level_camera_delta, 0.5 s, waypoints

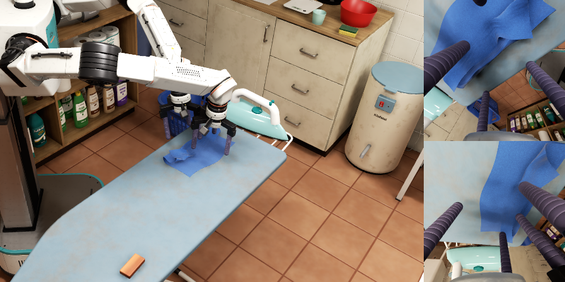R 79 1005 1227, -4 100 3, -93 -2 -37, 116. L -14 1021 1301, 17 98 -13, -92 11 -38, 116. Camera 1950, 5 63 78, 100 -8 0

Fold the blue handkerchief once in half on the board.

R493500505499500499500 L493500505497500498500
